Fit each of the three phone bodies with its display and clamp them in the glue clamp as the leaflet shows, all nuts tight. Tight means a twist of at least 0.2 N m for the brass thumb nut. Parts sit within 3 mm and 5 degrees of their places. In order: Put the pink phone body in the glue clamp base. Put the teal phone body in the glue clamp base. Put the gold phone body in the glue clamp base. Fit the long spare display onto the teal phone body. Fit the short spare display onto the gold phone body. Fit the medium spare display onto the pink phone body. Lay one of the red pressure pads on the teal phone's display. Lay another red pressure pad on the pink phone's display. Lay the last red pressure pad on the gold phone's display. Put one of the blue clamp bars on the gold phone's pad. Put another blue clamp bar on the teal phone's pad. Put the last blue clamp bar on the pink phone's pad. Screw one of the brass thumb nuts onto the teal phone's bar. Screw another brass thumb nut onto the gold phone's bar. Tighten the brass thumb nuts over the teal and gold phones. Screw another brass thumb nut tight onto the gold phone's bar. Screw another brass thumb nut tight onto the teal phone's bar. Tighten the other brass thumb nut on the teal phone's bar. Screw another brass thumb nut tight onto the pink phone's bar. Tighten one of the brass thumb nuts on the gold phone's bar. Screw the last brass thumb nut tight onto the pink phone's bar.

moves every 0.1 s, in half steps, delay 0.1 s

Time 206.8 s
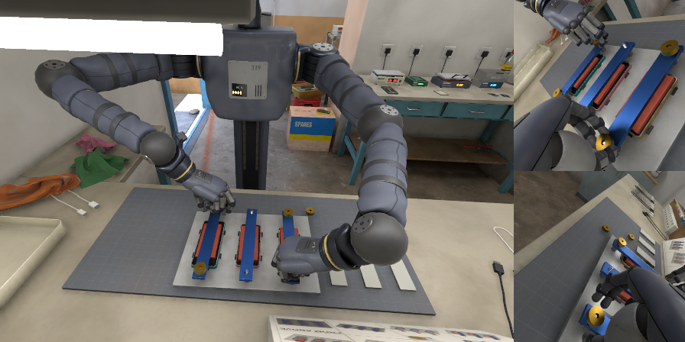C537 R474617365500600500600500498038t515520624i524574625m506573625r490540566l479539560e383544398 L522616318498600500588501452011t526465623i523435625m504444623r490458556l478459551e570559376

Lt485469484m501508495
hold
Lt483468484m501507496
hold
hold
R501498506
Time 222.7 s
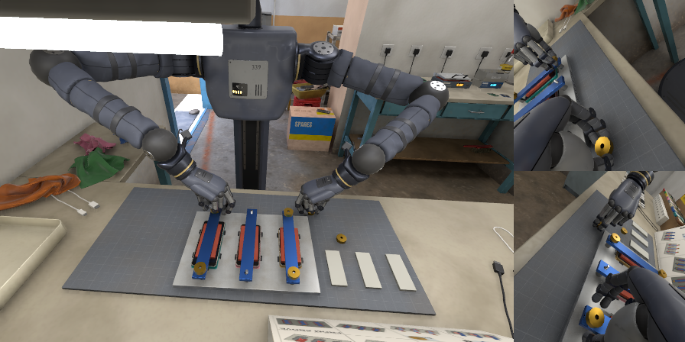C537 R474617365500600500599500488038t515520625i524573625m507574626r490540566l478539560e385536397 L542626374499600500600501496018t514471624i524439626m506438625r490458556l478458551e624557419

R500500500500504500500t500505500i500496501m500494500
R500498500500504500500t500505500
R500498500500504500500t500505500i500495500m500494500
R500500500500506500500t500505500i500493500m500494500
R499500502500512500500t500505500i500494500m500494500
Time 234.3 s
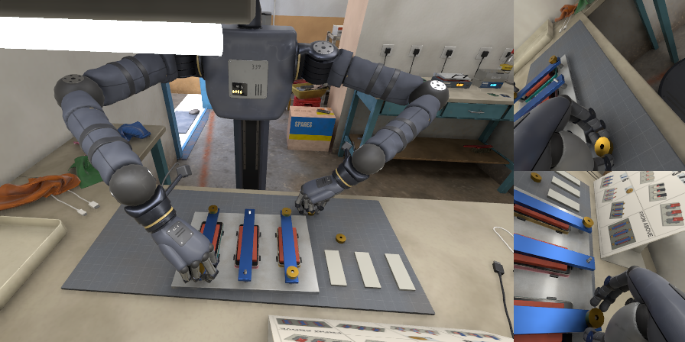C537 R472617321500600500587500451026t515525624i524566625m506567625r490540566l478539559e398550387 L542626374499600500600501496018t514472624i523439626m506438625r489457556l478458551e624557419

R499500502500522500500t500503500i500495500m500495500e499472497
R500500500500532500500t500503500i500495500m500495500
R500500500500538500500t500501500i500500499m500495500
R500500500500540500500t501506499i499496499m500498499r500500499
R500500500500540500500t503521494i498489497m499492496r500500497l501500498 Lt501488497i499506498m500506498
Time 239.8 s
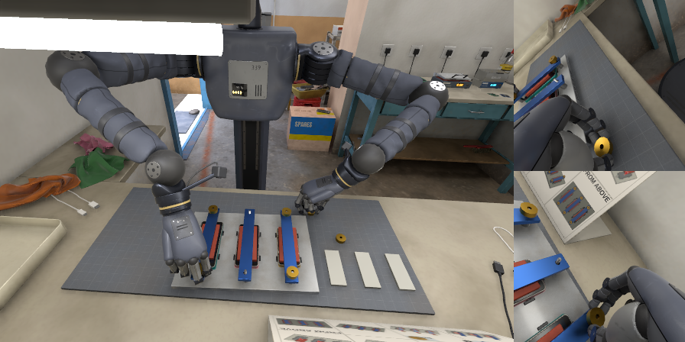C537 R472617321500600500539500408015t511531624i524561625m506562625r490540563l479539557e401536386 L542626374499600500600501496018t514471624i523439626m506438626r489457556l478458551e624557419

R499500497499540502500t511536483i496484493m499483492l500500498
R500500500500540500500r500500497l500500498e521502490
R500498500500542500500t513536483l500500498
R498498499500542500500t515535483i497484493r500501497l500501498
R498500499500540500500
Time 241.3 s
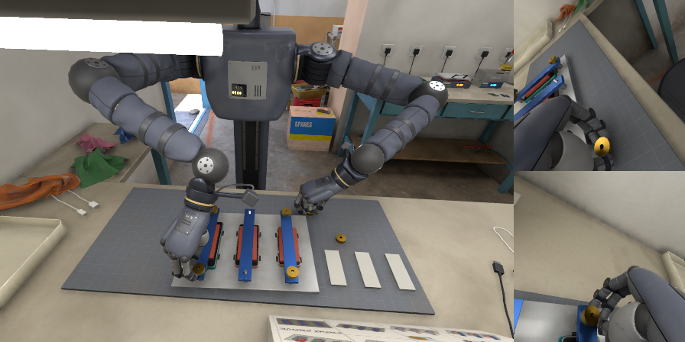C537 R470617321499600499455499411000t504543619i524562625m506551620r490543556l478542550e416539380 L542626374500600500600500496018t514471624i523439626m506438626r489457556l478458551e624557419

R515498498501496498500t512509497i498492497m500503501r500498502l500500502
R516498505501488498500t505482506i500507500m500511502r500499503l501497504
R516498505501468498500t506470508i501514502m500516503r500499506l501498505
R517498504503446499500t507466508i501515502m500513502r500499505
R515502507503420499500t511465507i501508501l500500502e449490520
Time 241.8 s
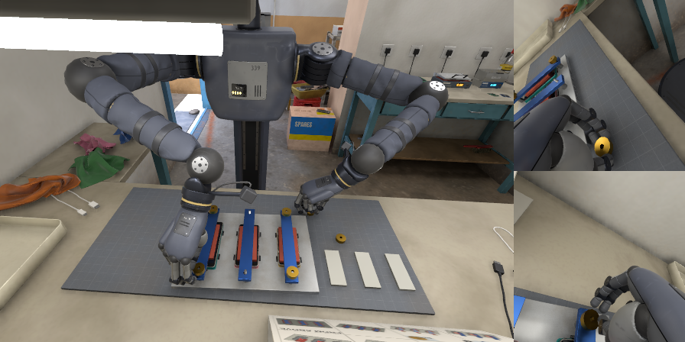C537 R470616319499600499468499405011t505542619i523569625m506569625r490542561l478540555e413539381 L542626374500600500600500496018t514471624i524440626m506438626r489457556l478458551e624557419

R514510509503404499500t512469505r500500502l500500502e445490524
R502506501500410500500t508489501r500500502e450494523
R497500501501420498500t501504500l500500502e468480517 L498500499t502487497i498506498m499508497
R496500502501426498500t500509500r500500502 Lt502488497i499505498m500507497
R497500501498434499500t498509500 Lm500507497
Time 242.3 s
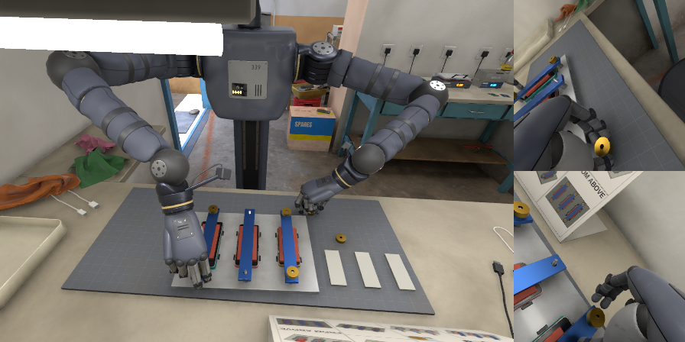C537 R472617321499600501543501410044t517514625i524573626m506573626r490541564l478540558e403535385 L542626374500600500600500497018t514472624i524440626m506438626r489457556l478458551e624557419

R498500499498442499500r500499501l501500501
R499500497499446497500t498504499r500499501
R501500498499456497500t499501500e482556505
R500500500498476499500
R500500500500492500500t500499500
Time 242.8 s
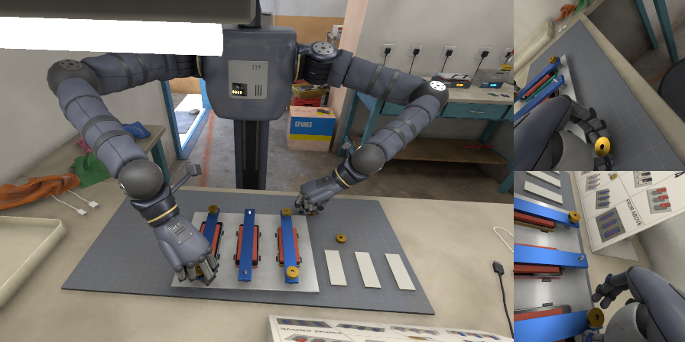C537 R472617321500600500579500439037t515521625i524573626m506573626r491540566l479539559e399542387 L542626374499600500600501496018t515472624i524440625m507438625r489457556l478458551e624557419

R503498499 L502500501
hold
Rt500505500i500494500m500494500
R498500499500502500500
R500500500500504500500t500505500i500494500m500494500
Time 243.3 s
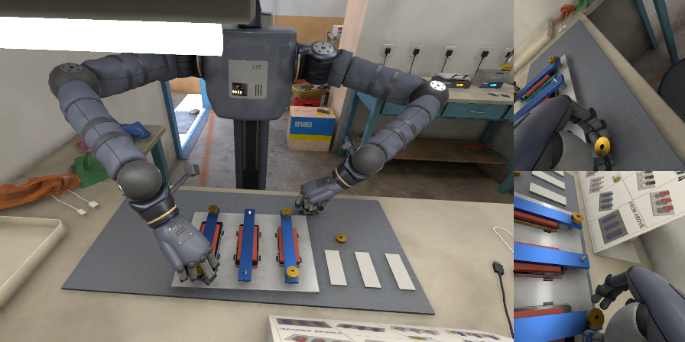C537 R472617321500600500580500440032t515523625i524570626m506570626r491540566l479539559e398543387 L542626374499600500600501496018t515472624i524440625m507438625r489457556l478458551e624557419

R500500500500506500500t500505500i500494500m500494500
R499500502500506500500t500505500i500494500m500499500
R499500502500508500500t500500499i500494500m500500499
R499500502500514500500i500494500
R500500500500526500500t500502500i500498500m500497499
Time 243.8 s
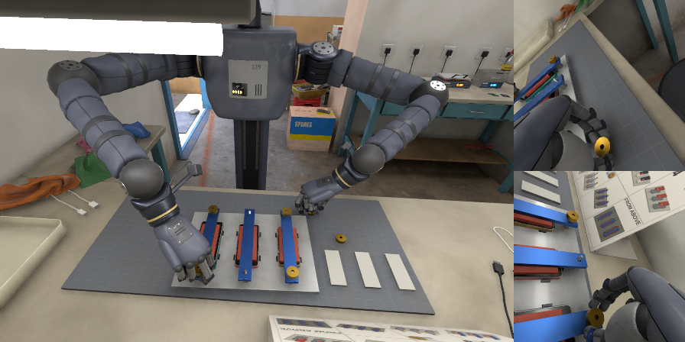C537 R472617321500600500576500435023t515527624i524562626m506568626r491540566l479539559e398542387 L542626374499600500600501496018t515472624i524440625m507438625r489457556l478458551e624557419

R500498500500536500500t501516497i498493497m500491497r500500499l500500499
R499498502500540500500t503529490i497487494m499485494r500500497l500500497
R500500500500540500500t503525491m499489495
R499498497500540500500r500500497l501500497
R499498497500540500500t507527490i497485494m500488495r500500497e513492494
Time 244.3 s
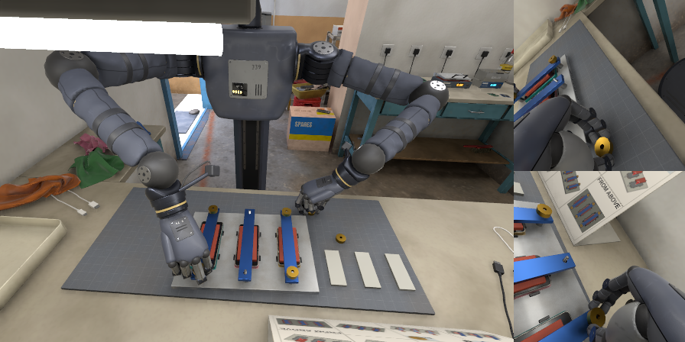C537 R472617321500600500551500414015t512531624i524560625m506563624r491540563l479540557e400536386 L542626374499600500600501496018t515472624i524440625m507438625r489457556l478458551e624557419

R498498496499540502500t509530487i497484493m500486494l500500498
R498498496499540502500t511534485i496483493m500484493r499500497l500500498
R495498497500542500500t512535483i496483492l500500498
R495498497500542500500t514535483m499483492r500501497l500501498
R493498496500542500500t516535484l500501498
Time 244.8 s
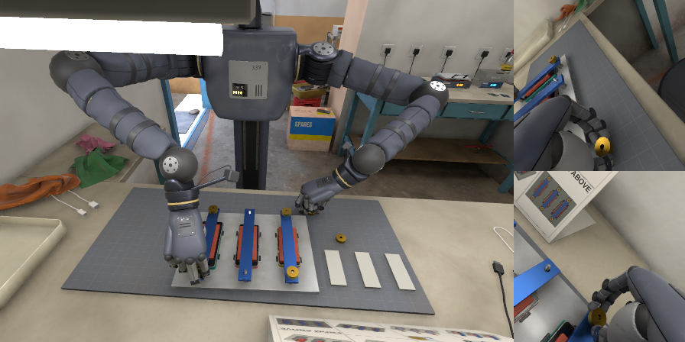C537 R473617321500600500518500402013t506532623i525557624m507564624r490540559l479540553e404536385 L542626374499600500600501496018t515472624i524440625m507438625r489457556l478458551e624557419

R493498496500542500500t518534483i495484493m498482491r500501498 L498500499
R493498496500544500500e529498488
R492498497499544502500t520534483m499481491r499501499l500501499
R492498497501544503500
R492498497502544501500t522535483r500502499
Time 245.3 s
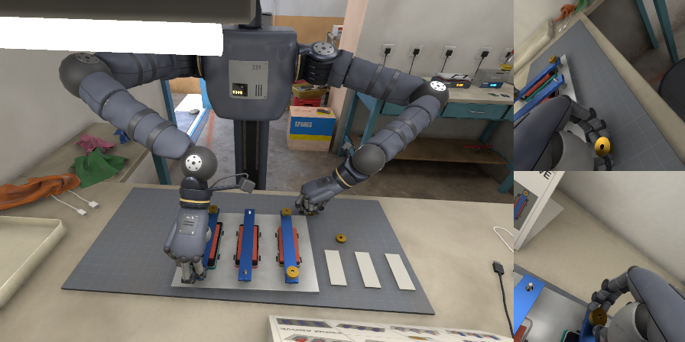C537 R473617321500600499482499402012t505533622i525557624m507564625r490541557l478541551e410537382 L542626374499600500600501496018t515472624i524440625m507438625r489457556l478458551e624557419

R493498500502544501500
R499498502500534500500t524536482i495482492
R503498502500518500500
Ri495478490m498486493
R506498502503502499500
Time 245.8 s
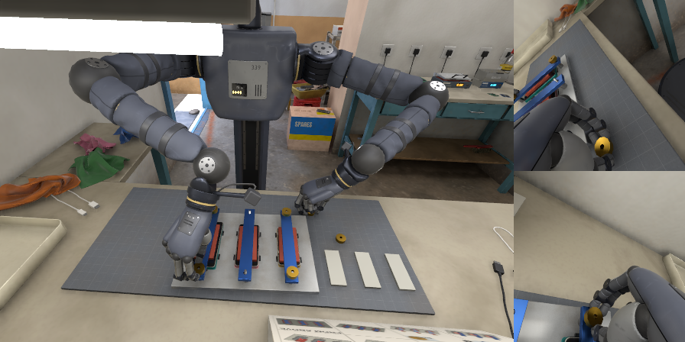C537 R471617321499600499456499410012t509532623i522562626m507558622r490543556l478542551e416539380 L542626374500600500600500496018t515472624i524440625m507438625r489457556l478458551e624557419

Ri500474489m499491496 L502500501
Rt520536481i503477490m500494497
Rt512521493i503485495m500497499
Rt501502500i501499500m501500500
Rt499499500i499501500m500502500
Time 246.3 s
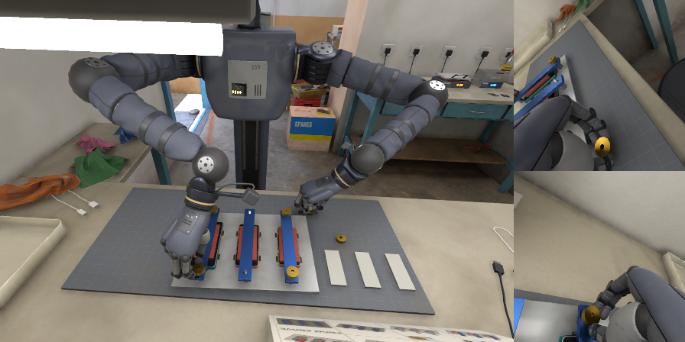C537 R470617321499600499456499410012t511532623i518562626m505556622r490543556l478542551e416539380 L542626374500600500600500496018t515472624i524440625m507438625r489457556l478458551e624557419

Rt500498500i498502500m500503500
Rt502497500i498503500m500503500
Rt504493500i499507500m500508501r500499502l500499501
Rt506490500i502508499m501514502r500498504l500499504
R502502501i504506499m501515502r500499503l500499503 L498500499
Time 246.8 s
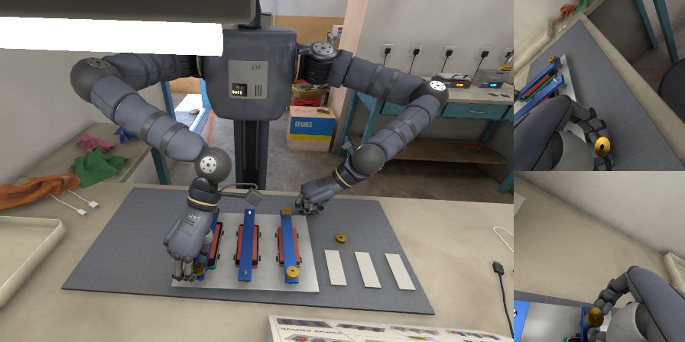C537 R472616321500600500456499410026t511525623i517569626m505564623r490542557l478541552e416539380 L542626374499600500600501496018t515472624i524440625m507438625r489457556l478458551e624557419

Rt503497501m501509502r500499506l501499505
Ri504501500m501501501l500500503
Rr500499504l500500503 Lt500487497
Ri503500500m500498500r500500502
Rr500500502
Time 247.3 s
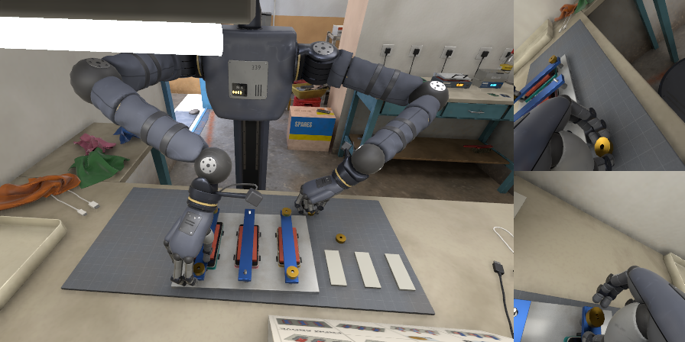C537 R472617321500600500456500410039t515520624i523573625m507574625r490540564l478540558e416539380 L542626374499600500600501496018t515472624i524440625m507438625r489457556l478458551e624557419

Rl501500501
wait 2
R502500501500498500500l500499501 L502500501
R501500498500494500500
R500498500500476500500e485490505
R500500500500454500500
